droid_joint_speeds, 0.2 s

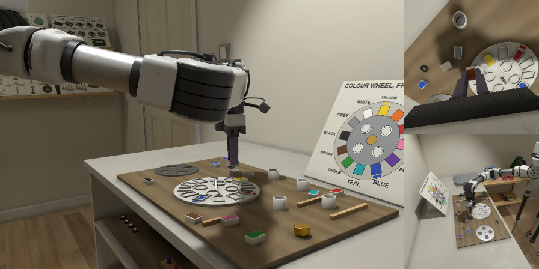R joints 43 75 -86 100 76 -97 77, 751 66 73, 0 0 -100, -36 -93 0, 18. Torso joints 653. Base. Camera 285 -664 273, 45 88 -15, 89 -46 -3

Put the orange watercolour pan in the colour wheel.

[0.62, -0.01, -0.10, 0.22, 0.00, 0.05, -0.13, 1.00, 0.001, 0.000, 0.000, 0.00]
